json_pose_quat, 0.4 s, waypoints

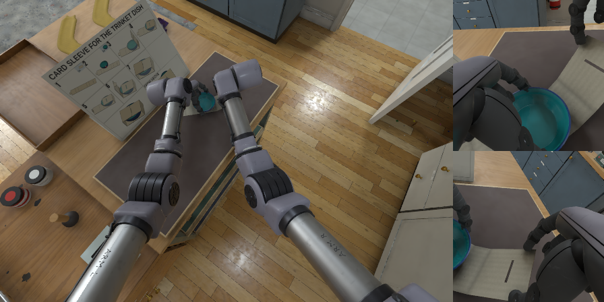R 709 -77 87, 0 5 -100, 100 -2 -1, 35, tips 15 13 122, 24 82 122, 5 45 63, -12 43 56, -28 40 50. L 702 42 37, -12 -41 -91, -98 18 5, 60, tips 15 5 125, 25 -94 126, 5 -45 63, -12 -43 55, -28 -40 51. Base. Camera 216 -5 727, 36 -3 -93, -9 -100 0
{"right": {"position": [0.709, -0.077, 0.087], "rotation": [0.020, -0.714, -0.700, -0.016], "gripper": 0.035, "thumb": [0.015, 0.013, 0.122], "index": [0.024, 0.082, 0.122], "middle": [0.005, 0.045, 0.063], "ring": [-0.012, 0.043, 0.056], "little": [-0.028, 0.040, 0.050]}, "left": {"position": [0.702, 0.042, 0.037], "rotation": [0.181, 0.629, -0.746, 0.121], "gripper": 0.060, "thumb": [0.015, 0.005, 0.125], "index": [0.025, -0.094, 0.126], "middle": [0.005, -0.045, 0.063], "ring": [-0.012, -0.043, 0.055], "little": [-0.028, -0.040, 0.051]}, "base": [0.000, 0.000, 0.000]}

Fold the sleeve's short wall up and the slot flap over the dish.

{"right": {"position": [0.707, -0.068, 0.093], "rotation": [0.019, -0.713, -0.701, -0.014], "gripper": 0.020, "thumb": [0.016, 0.022, 0.120], "index": [0.023, 0.069, 0.120], "middle": [0.005, 0.045, 0.064], "little": [-0.027, 0.039, 0.051]}, "left": {"position": [0.701, 0.042, 0.035], "gripper": 0.045, "thumb": [0.015, -0.008, 0.127], "index": [0.024, -0.083, 0.127], "ring": [-0.012, -0.042, 0.056], "little": [-0.027, -0.040, 0.051]}}
